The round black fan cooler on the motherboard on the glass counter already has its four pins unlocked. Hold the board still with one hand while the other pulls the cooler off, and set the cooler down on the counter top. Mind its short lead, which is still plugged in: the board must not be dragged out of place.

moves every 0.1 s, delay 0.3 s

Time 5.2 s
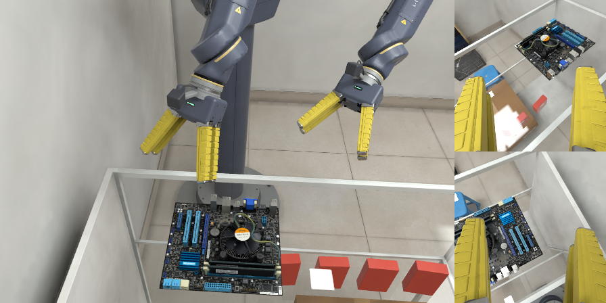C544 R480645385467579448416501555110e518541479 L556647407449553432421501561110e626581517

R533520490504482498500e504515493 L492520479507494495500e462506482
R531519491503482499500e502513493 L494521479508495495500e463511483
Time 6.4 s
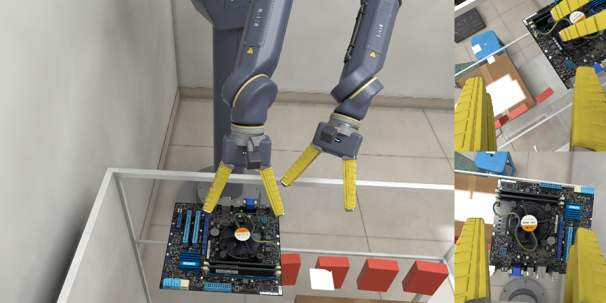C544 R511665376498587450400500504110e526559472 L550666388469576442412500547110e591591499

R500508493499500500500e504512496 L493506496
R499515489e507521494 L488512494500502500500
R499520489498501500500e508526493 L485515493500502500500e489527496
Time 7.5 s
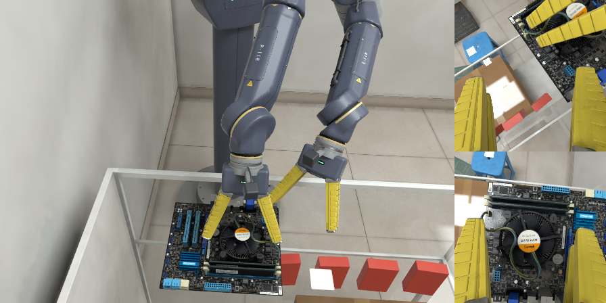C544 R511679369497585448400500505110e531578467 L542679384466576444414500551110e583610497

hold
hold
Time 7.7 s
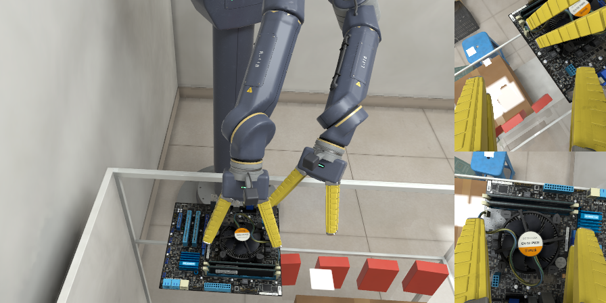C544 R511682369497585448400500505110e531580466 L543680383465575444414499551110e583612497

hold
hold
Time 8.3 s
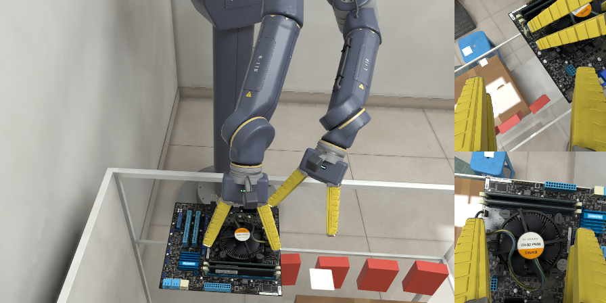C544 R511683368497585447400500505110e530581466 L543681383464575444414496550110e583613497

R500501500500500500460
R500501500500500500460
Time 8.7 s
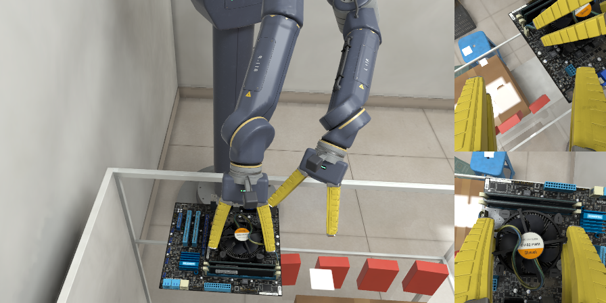C544 R511683368497585447400500505090e530581466 L543681383464575444414496550110e583613497

R500496500500500500490
R500493500
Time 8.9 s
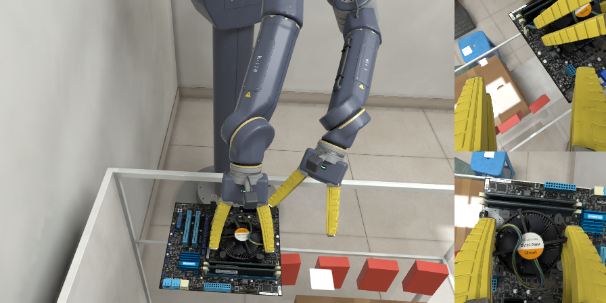C544 R511683368497585447400500505089e530581466 L543681383464575444414496550110e583613497

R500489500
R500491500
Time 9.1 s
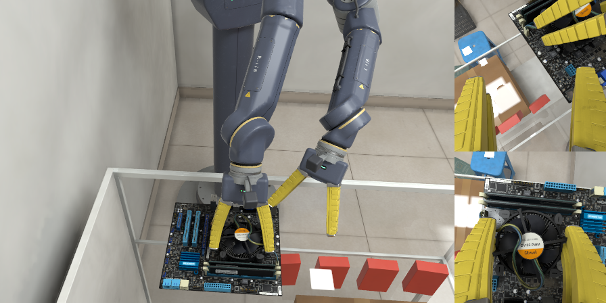C544 R511683368498585447400500505089e530581466 L543681383464575445414496550110e583613497

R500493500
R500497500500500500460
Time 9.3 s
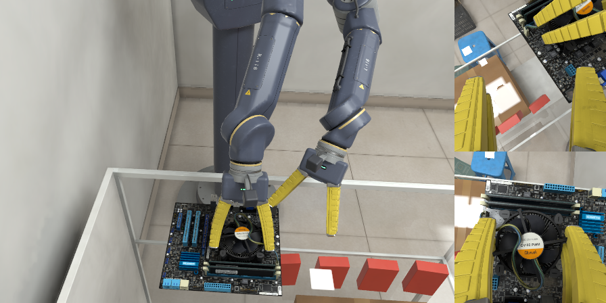C544 R511681368498585447400501505091e531579466 L543681383464575444414496550110e583613497

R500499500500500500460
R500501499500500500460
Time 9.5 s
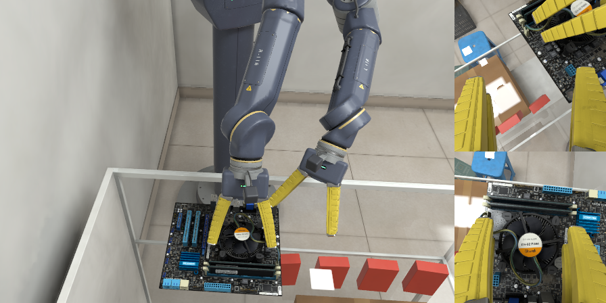C544 R511679368497585447400500505097e531578467 L543681383464575444414496550110e583613497

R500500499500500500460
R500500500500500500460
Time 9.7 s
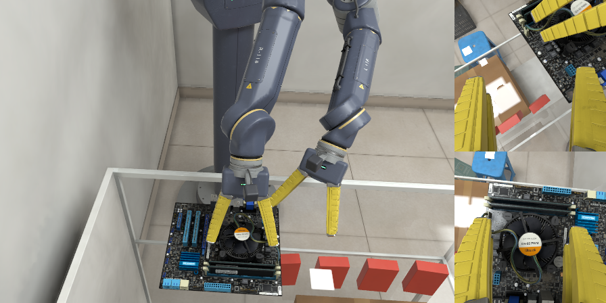C544 R511679369497585447400500505100e531578467 L543681383464575444414496550110e583613497

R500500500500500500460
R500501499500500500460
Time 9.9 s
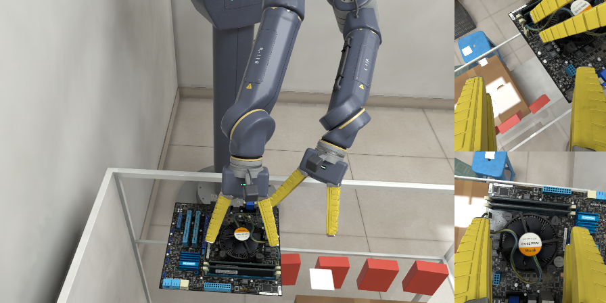C544 R511679368497585447400500505102e531578467 L543681383464575444414496550110e583613497

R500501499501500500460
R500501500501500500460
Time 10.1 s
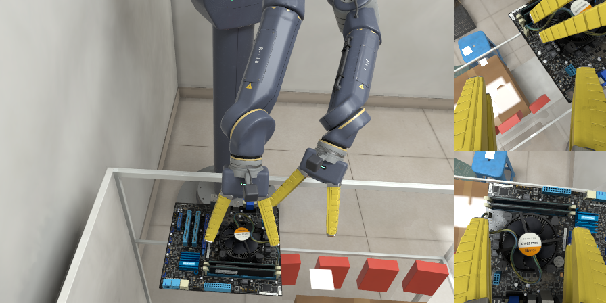C544 R511679369498585447400500505104e531578467 L543681383464575444414496550110e583613497

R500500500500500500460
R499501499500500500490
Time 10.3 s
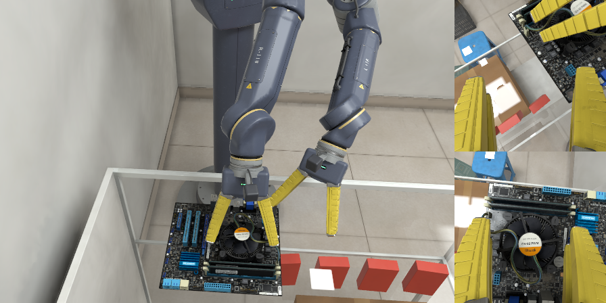C544 R511679368497585447400500505089e531578467 L543681383464575444414496550110e583613497

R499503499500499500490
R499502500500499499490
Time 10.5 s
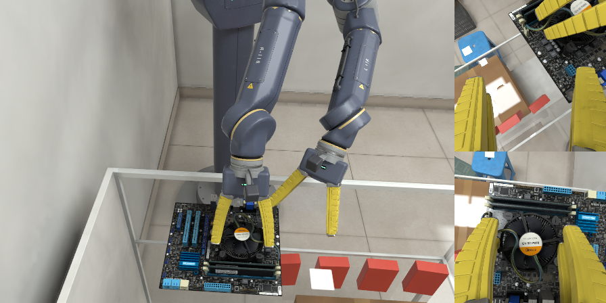C544 R511678368497585447400500506080e532578468 L543681383464575444414496550110e583613497

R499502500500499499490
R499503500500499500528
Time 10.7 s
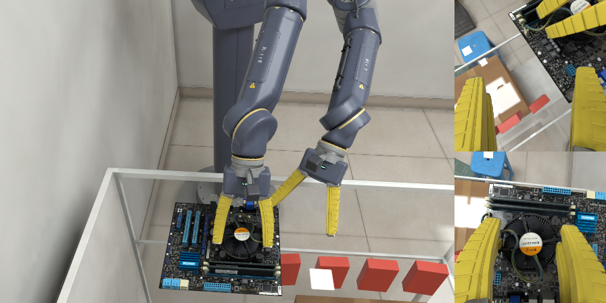C544 R511678368496585447400499506079e532579468 L543681383464575444414496550110e583613497

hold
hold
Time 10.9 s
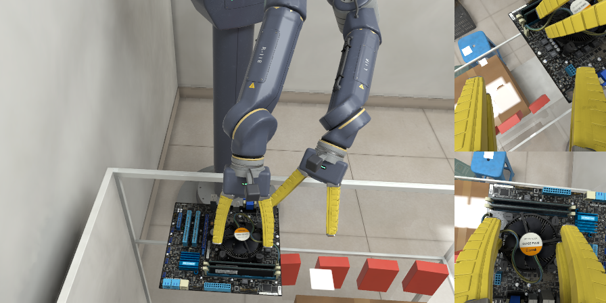C544 R511678368496585447400500506078e532579468 L543681383464575445414496551110e583613497

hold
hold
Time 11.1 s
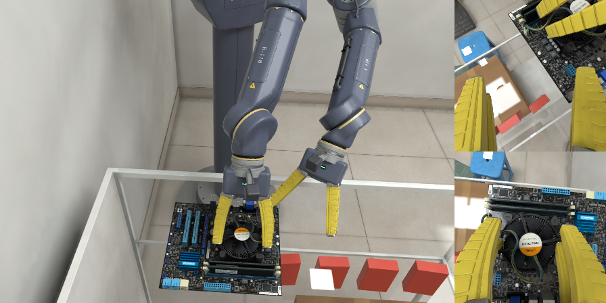C544 R511678368496585447400499507078e532579468 L543681383464575445414496551110e583613497

R500501499500499499500
R500500499
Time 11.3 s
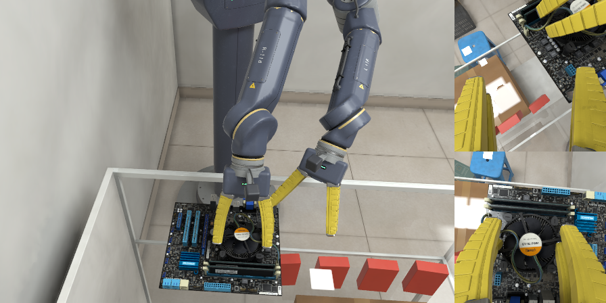C544 R511679369496585447400499506087e532579468 L543681383464575445414496551110e583613497

hold
hold
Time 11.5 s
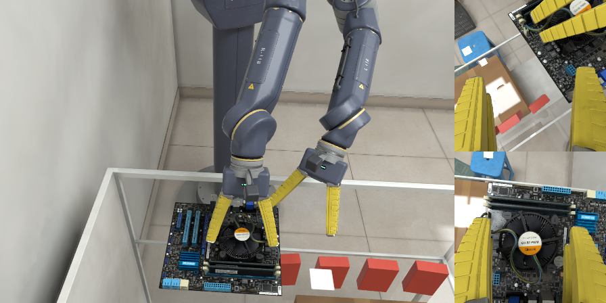C544 R511679368497585447400500506110e531579467 L543681383464575445414496551110e583613497

R500504499
R500508499
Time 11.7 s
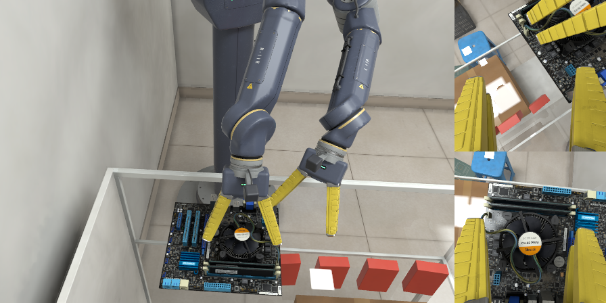C544 R511679369497585447400500505110e531578467 L543681383464575445414496551110e583613497

R500510500
R501509500
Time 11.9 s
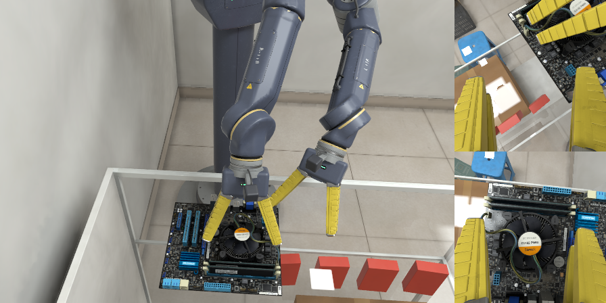C544 R511679368497585447400500505110e531579467 L543681383464575445414496550110e583613497

R501508500
R500506499
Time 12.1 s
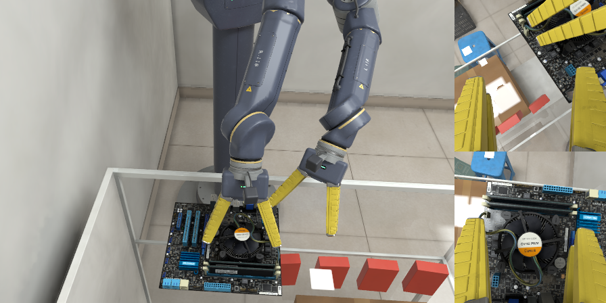C544 R511681368497585447400500505110e531580467 L543681383464575445414496550110e583613497

R500503499
hold
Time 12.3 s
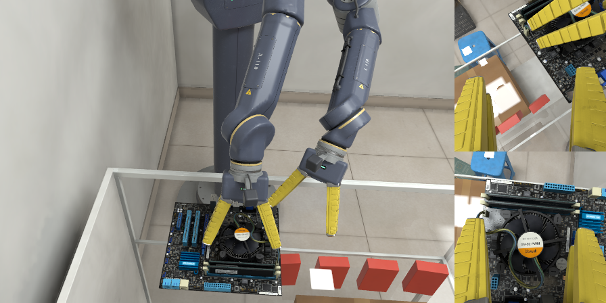C544 R511683369497585447400500505110e531581466 L543681383464575445414496550110e583613497

R500501500500500500460
R500501500500500500460
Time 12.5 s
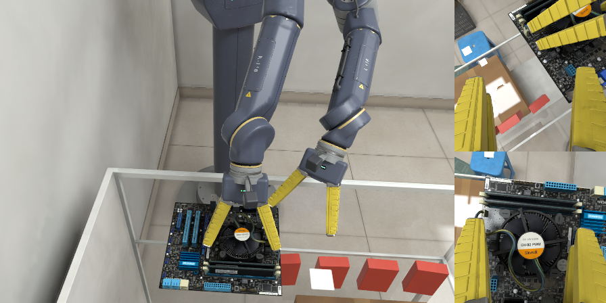C544 R511683368497585447400500505110e531581466 L543681383464575445414496550110e583613497

R500500499500500500460
hold
hold
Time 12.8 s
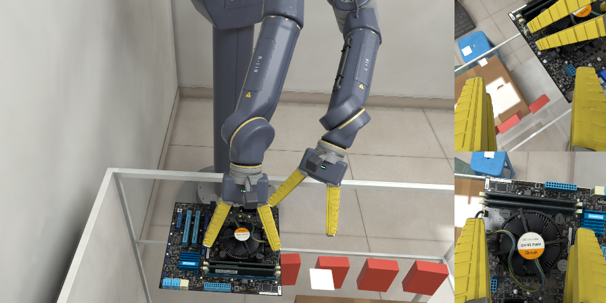C544 R511684368497585447400500505110e531582466 L543681383464575445414496550110e583613497

R500501500500500500460
R500501500500500500460
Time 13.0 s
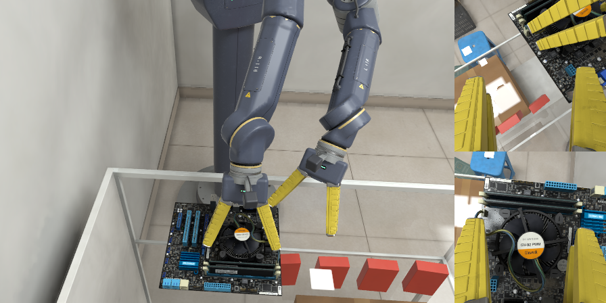C544 R511684368497585447400500505110e531581466 L543681383464575445414496551110e583613497

R500501500501500500490
R500500500501500500490
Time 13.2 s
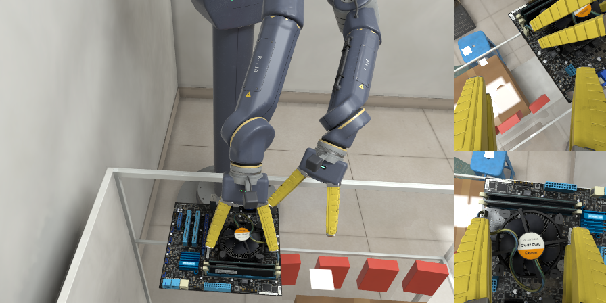C544 R511683368497585447400500505096e531581466 L543681383464575445414496550110e583613497

R500500500500500500490
hold
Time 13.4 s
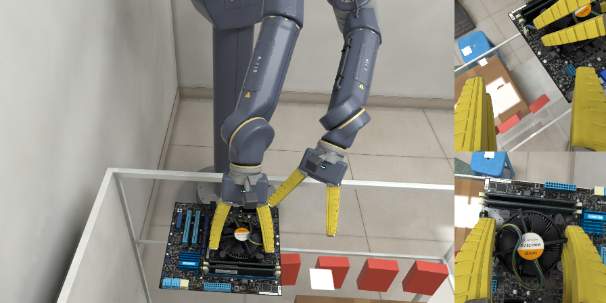C544 R511684368497585447400500505089e531582466 L543681383464575445414496551110e583613497

hold
hold
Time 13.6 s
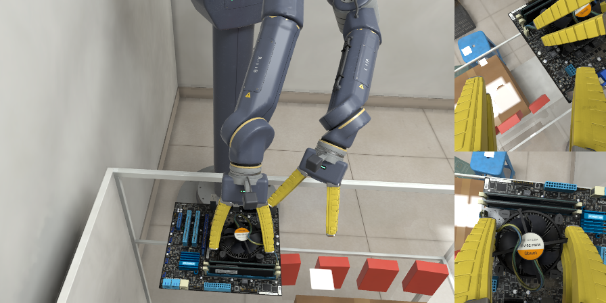C544 R511684368497585447400500505089e531582466 L543681383464575445414496551110e583613497

hold
R501499500
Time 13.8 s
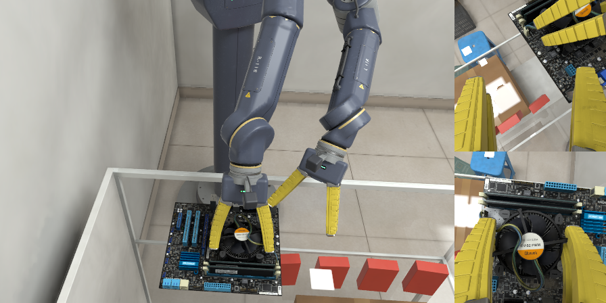C544 R511684368498585447400500505089e531582466 L543681383464575445414496551110e583613497

R501497500
R501495500
R500493500
R500492500
R500495500
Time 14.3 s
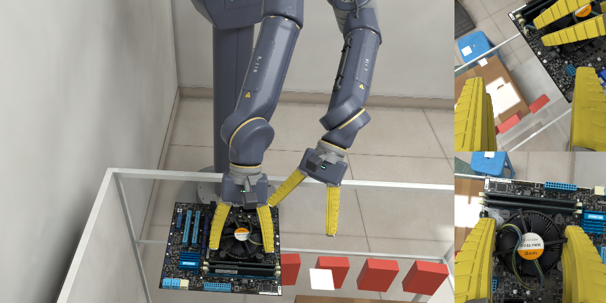C544 R511684368498585447400500505089e531581466 L543681383464575445414496551110e583613497

R500497499
hold
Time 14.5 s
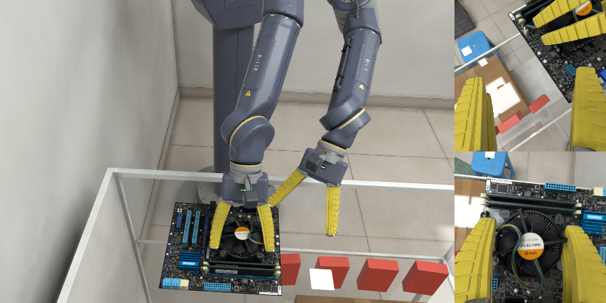C544 R511682368498585447400500505089e531580467 L543681383464575445414496550110e583613497

hold
hold
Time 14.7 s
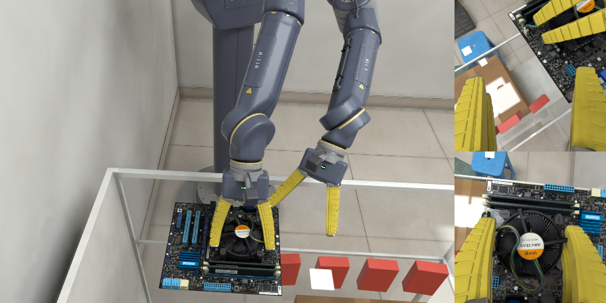C544 R511681368497585447400500505089e531580467 L543681383464575445414496551110e583613497

hold
R500498500 L499500500
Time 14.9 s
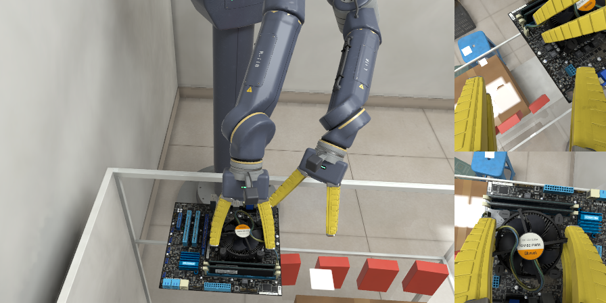C544 R511681368497585447400500505089e531580467 L543681383464575445414496551110e583613497

R500496500 L501488501
R500495500 L512472508
R500495501501500500500 L525462517
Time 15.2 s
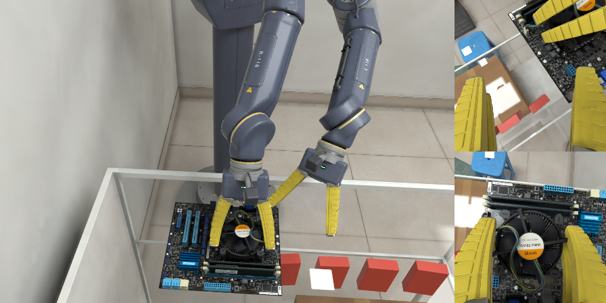C544 R511681368497585447400500505089e531580467 L543681384464575445414496551110e583613497

R501496504504500500500 L537464522
R501497508508500500500e499497500 L541470524
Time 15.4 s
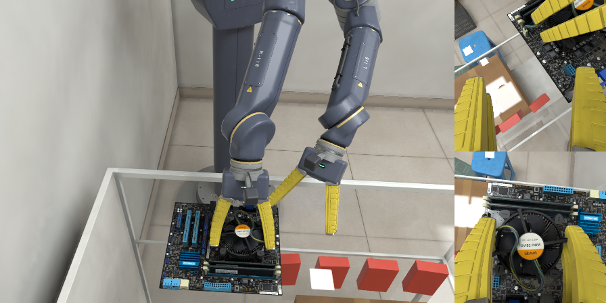C544 R511680368497585447400500505089e531579467 L543677384465575444414498551110e587606498

R502498513512500499500e497498499 L546475523
R503497517516500498500 L549478521
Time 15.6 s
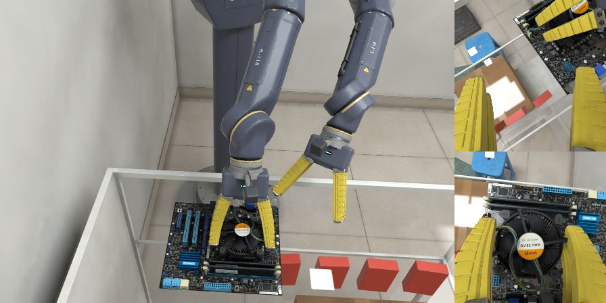C544 R511679369497586448400500505089e532579467 L549669388467575443414500551110e597595501

R507496519518500498500 L551481518e542485522
R510496518519500499500 L551483516e539491522
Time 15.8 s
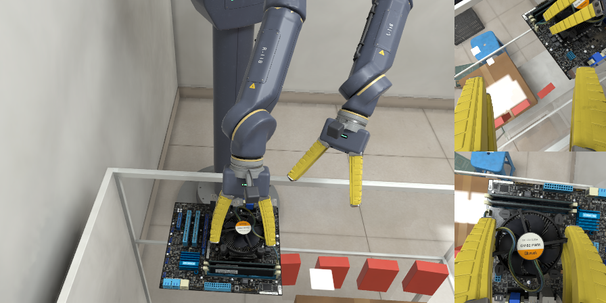C544 R511679370497589454400500505089e531579467 L558663393467575443414501551110e606588505

R516497515518501499500 L552486514e537498522
R520498512516501498500 L550489511e533503520
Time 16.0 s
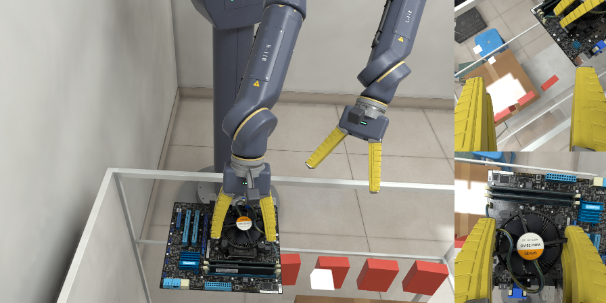C544 R512678374498594465400500505089e531579467 L569659398467575443414501551110e615584510

R514498507510501499500 L532493506
L511498502
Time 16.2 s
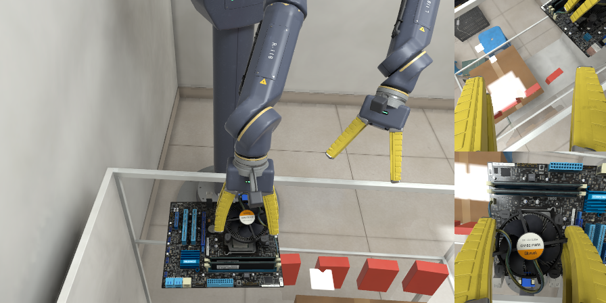C544 R515677378498598478400500506089e530580466 L580656401467575443414501551110e623583515

L500500500
hold
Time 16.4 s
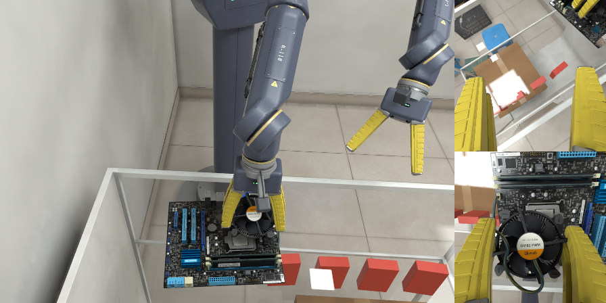C544 R518677380499599487400500507089e530581465 L588654403467575443414501551110e627583517

hold
hold
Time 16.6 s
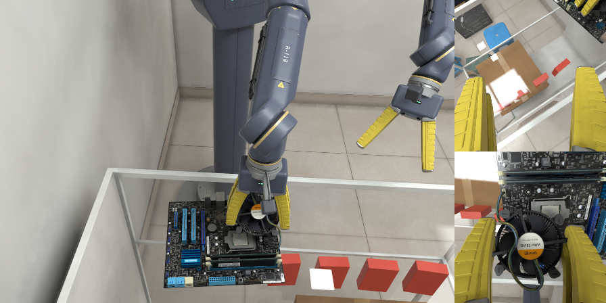C544 R519677381499599490400500507089e529582464 L590653404466575444414500552110e628584518

R501499504503499499500
R501499509507497499500
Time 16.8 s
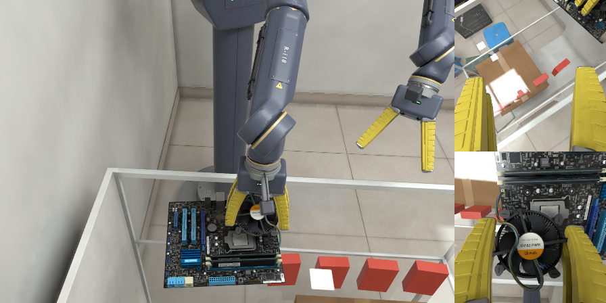C544 R519677381499599490400500507089e529582464 L591654404466575444414500551110e628584518

R501499511508496500500
R502499511507497500500
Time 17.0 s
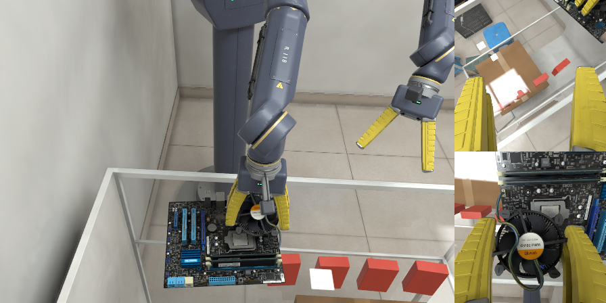C544 R519677381499600490400500507089e529582464 L591654404466575444414500551110e628584518

R503499509506497500500
R502499506504497499500e500503499
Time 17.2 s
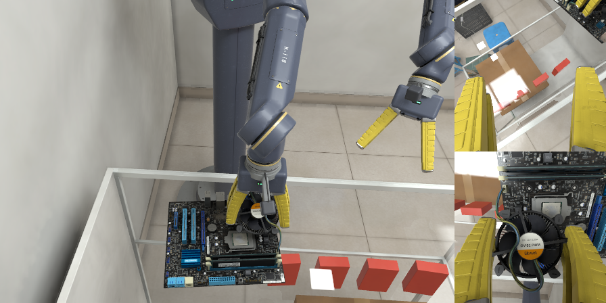C544 R519677383500600496400500504089e527582463 L591654404466575444414500551110e628584518

R501499503
R501499502501500500500
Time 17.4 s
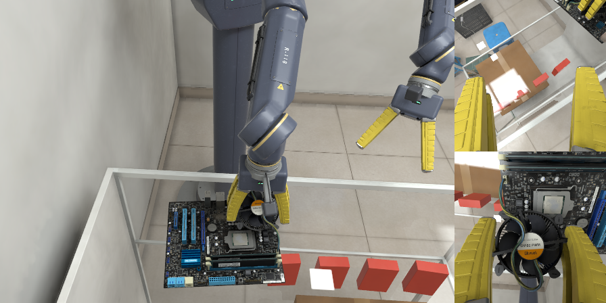C544 R520677385500600500400500503089e527582463 L591654404466575444414500551110e628584518

hold
R500500500
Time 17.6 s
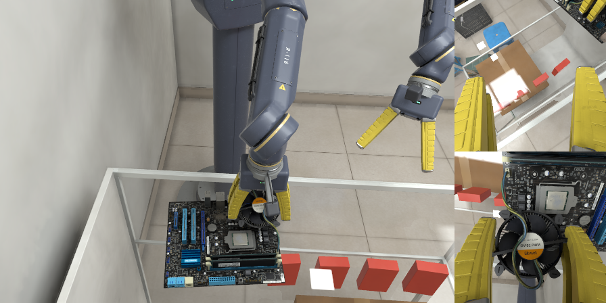C544 R520677386500600503400500500089e527583463 L591654404466575444414500551110e628584518

R501500500
R505500500
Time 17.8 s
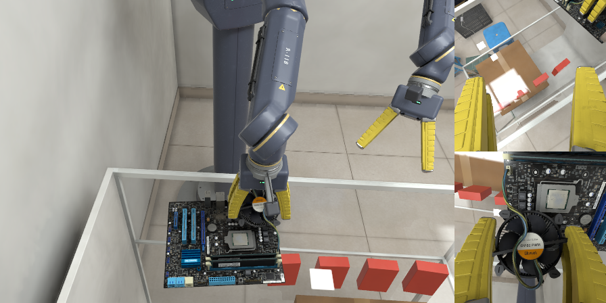C544 R521677387500600504400500500089e528583463 L591653404466575444414500551110e628584518

R512499500
R518499500499501500500
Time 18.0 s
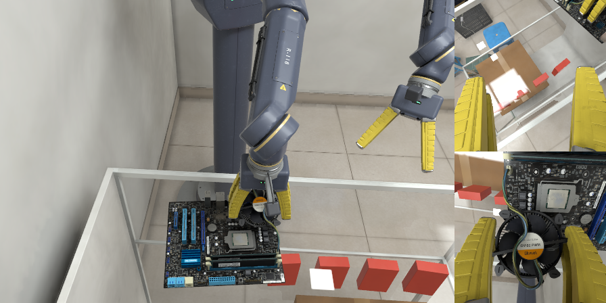C544 R521677386500600504400500500089e528583463 L591654404466575444414500551110e628584518

R522499499498502500500
R524500498496503500500
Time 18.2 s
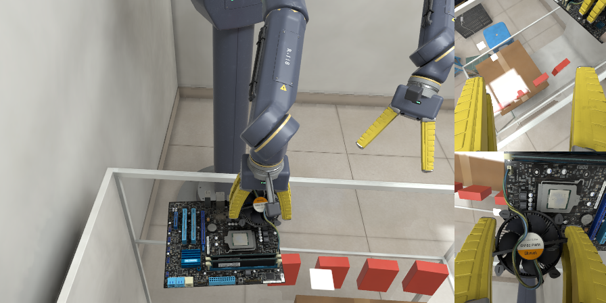C544 R521677386500600504400500500089e528583463 L591654404466575444414500551110e628584518

R526499495493504500500
R527499492491506501500
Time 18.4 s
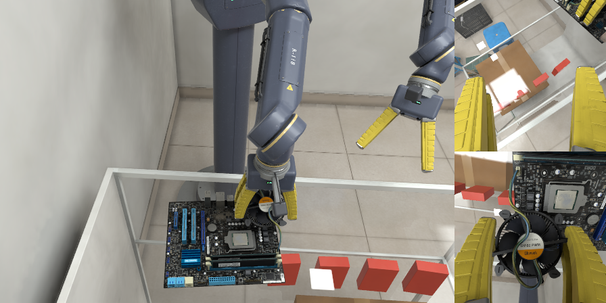C544 R526677387500600503400500501089e530585465 L591654404466575444414500551110e628584518

R526500489489508501500
R524501484487509502500
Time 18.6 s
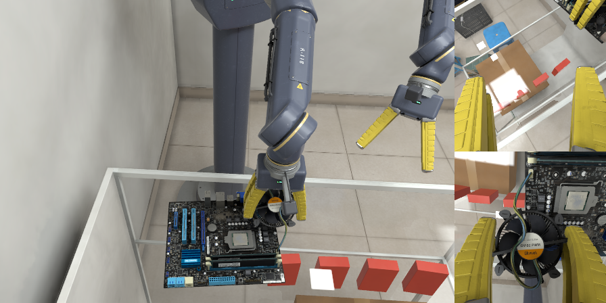C544 R531677386500600500400500504089e533586467 L591654404466575444414500551110e628584518

R522501481486509502500
R518502479485509503500
